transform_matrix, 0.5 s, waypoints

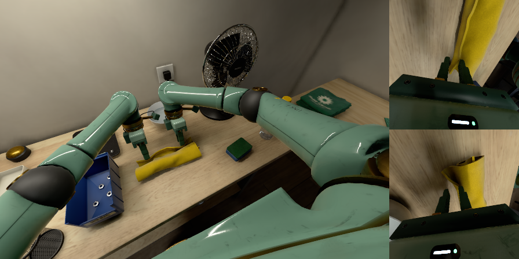R 480 -138 35, -32 0 -95, -95 0 32, 22. L 473 12 41, -38 0 -93, -93 0 38, 22. Base. Head -25 50. Camera 115 -33 556, 58 -27 -77, -42 -91 0
right matrix: 0.001 -0.949 -0.316 0.480 -1.000 -0.001 -0.002 -0.138 0.002 0.316 -0.949 0.035; gripper: 0.022
left matrix: 0.005 -0.926 -0.378 0.473 -1.000 -0.003 -0.005 0.012 0.003 0.378 -0.926 0.041; gripper: 0.022
base: 0.000 0.000 0.000
head: -0.437 0.871

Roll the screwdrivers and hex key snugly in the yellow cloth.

right matrix: -0.004 -0.954 -0.300 0.491 -1.000 0.006 -0.004 -0.138 0.005 0.300 -0.954 0.040; gripper: 0.026
left matrix: 0.004 -0.930 -0.367 0.484 -1.000 -0.004 -0.003 0.011 0.001 0.367 -0.930 0.045; gripper: 0.026
head: -0.436 0.871
